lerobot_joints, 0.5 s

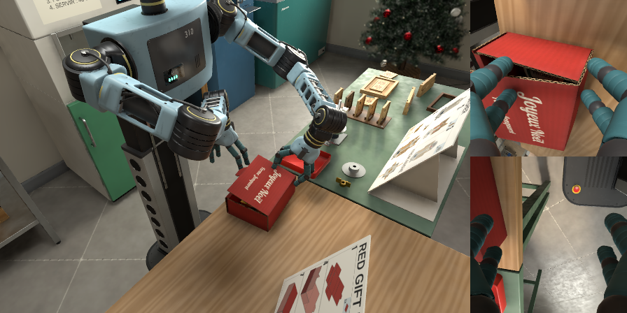R joints 76 -2 -117 117 -122 78 126, 215 46 894, 12 0 -99, -99 -3 -13, 104, tips 19 -60 131, 19 60 131, -19 60 131, -19 -59 132. L joints 49 28 -65 81 -99 95 50, 411 93 903, -41 -22 -89, 91 2 -42, 69, tips 18 44 131, 19 -41 132, -19 -42 132, -19 43 131. Torso joints 801. Base. Camera 718 -563 1578, -47 60 -65, 82 57 -6
{"right_j1.pos": 76.2, "right_j2.pos": -1.6, "right_j3.pos": -117.5, "right_j4.pos": 117.2, "right_j5.pos": -121.8, "right_j6.pos": 77.7, "right_j7.pos": 125.9, "right_grip.pos": 93, "right_thumb_x.pos": 18.6, "right_thumb_y.pos": -59.5, "right_thumb_z.pos": 131.2, "right_index_x.pos": 18.6, "right_index_y.pos": 60.3, "right_index_z.pos": 131.1, "right_middle_x.pos": -18.6, "right_middle_y.pos": 60.4, "right_middle_z.pos": 131.0, "right_ring_x.pos": -18.6, "right_ring_y.pos": -58.9, "right_ring_z.pos": 131.7, "left_j1.pos": 49.2, "left_j2.pos": 27.9, "left_j3.pos": -65.1, "left_j4.pos": 80.9, "left_j5.pos": -99.1, "left_j6.pos": 94.5, "left_j7.pos": 50.3, "left_grip.pos": 62, "left_thumb_x.pos": 18.2, "left_thumb_y.pos": 43.8, "left_thumb_z.pos": 131.4, "left_index_x.pos": 18.6, "left_index_y.pos": -41.2, "left_index_z.pos": 131.9, "left_middle_x.pos": -18.6, "left_middle_y.pos": -42.0, "left_middle_z.pos": 131.6, "left_ring_x.pos": -18.6, "left_ring_y.pos": 42.9, "left_ring_z.pos": 131.4, "t1.pos": 800.9, "forward.pos": 0.0, "left.pos": 0.0, "turn_left.pos": 0.0}

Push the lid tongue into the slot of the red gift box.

{"right_j1.pos": 79.3, "right_j2.pos": 3.3, "right_j3.pos": -117.7, "right_j4.pos": 125.4, "right_j5.pos": -121.7, "right_j6.pos": 78.6, "right_j7.pos": 128.2, "right_grip.pos": 93, "right_thumb_x.pos": 18.6, "right_thumb_y.pos": -60.0, "right_thumb_z.pos": 131.2, "right_index_x.pos": 18.6, "right_index_y.pos": 60.0, "right_index_z.pos": 130.6, "right_middle_x.pos": -18.6, "right_middle_y.pos": 60.2, "right_middle_z.pos": 130.5, "right_ring_x.pos": -18.6, "right_ring_y.pos": -59.6, "right_ring_z.pos": 130.6, "left_j1.pos": 49.1, "left_j2.pos": 28.2, "left_j3.pos": -65.2, "left_j4.pos": 81.5, "left_j5.pos": -99.5, "left_j6.pos": 94.1, "left_j7.pos": 50.4, "left_grip.pos": 68, "left_thumb_x.pos": 18.2, "left_thumb_y.pos": 46.2, "left_thumb_z.pos": 131.2, "left_index_x.pos": 18.6, "left_index_y.pos": -45.9, "left_index_z.pos": 131.6, "left_middle_x.pos": -18.6, "left_middle_y.pos": -50.0, "left_middle_z.pos": 129.6, "left_ring_x.pos": -18.6, "left_ring_y.pos": 46.3, "left_ring_z.pos": 131.5, "t1.pos": 800.9, "forward.pos": -0.1, "left.pos": 0.1, "turn_left.pos": 0.0}
